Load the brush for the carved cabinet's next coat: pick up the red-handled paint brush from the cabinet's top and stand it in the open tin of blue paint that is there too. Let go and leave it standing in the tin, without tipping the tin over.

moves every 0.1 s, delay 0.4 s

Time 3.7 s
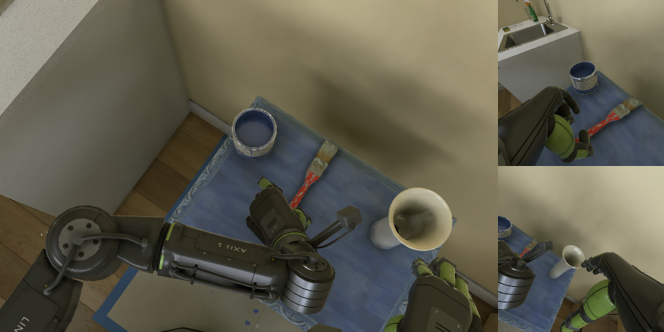C576 R552651245501600500555500583096t515488623i521606624m504606625r487607622l472604602e573626159 L525710289530591530571500429018t517476606i517430608m506457574r490460566l478461559e453663264

L498498500
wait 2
L499499500
L505502506
L511507512e512500493
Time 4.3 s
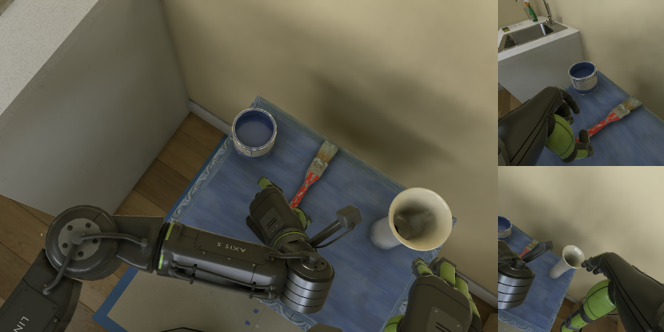C576 R552652245501600500555500583096t515488623i521606624m504606625r487607622l472604602e573626159 L524710289530591530571500429018t517476606i517430608m506457574r490460566l478461559e453663264

L514512515
L514514515
L510516510500499500500
L505516505
L501514502
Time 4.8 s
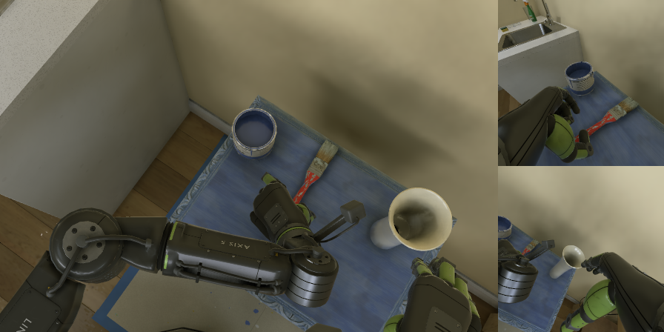C576 R552651245501600500555500583096t515488623i521606624m504606625r487607622l472604602e573625159 L529713293530591530571500429018t517476606i517430608m506457574r490460566l478461559e457663262

L499511501
L499509500
L499506500
L499502499
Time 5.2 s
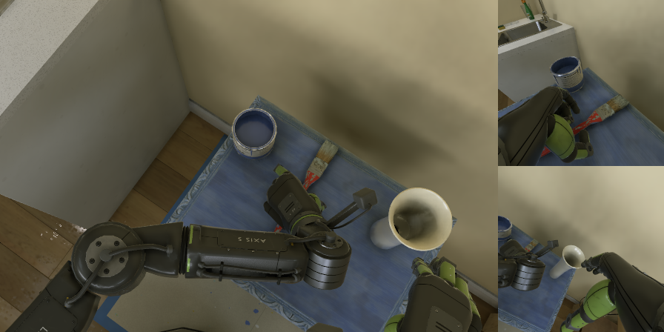C576 R552652245501600500555500583096t515488623i521606624m504606625r487607622l472604602e573625159 L532720297529591530571500430018t517476606i517430608m506457574r490460566l478461559e461667259

hold
Li500499500
Lt500501501
Lt500497501i500503501
